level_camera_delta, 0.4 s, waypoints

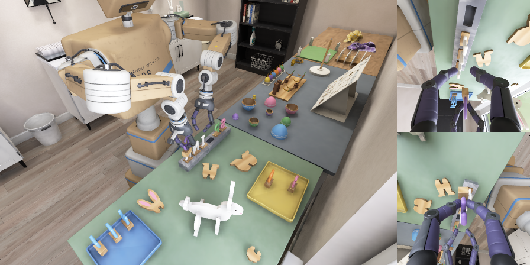R -70 601 596, 7 99 15, -90 0 43, 5, tips 0 -11 146, 0 10 147. L -4 627 733, -15 94 -31, 90 0 -43, 23, tips 0 20 146, 0 -20 147. Base. Camera 1547, -2 66 75, 100 2 0

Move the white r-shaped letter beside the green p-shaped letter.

R500500500500500500495t500505498i500493497 L500500500t500500500i500500500 B494496404
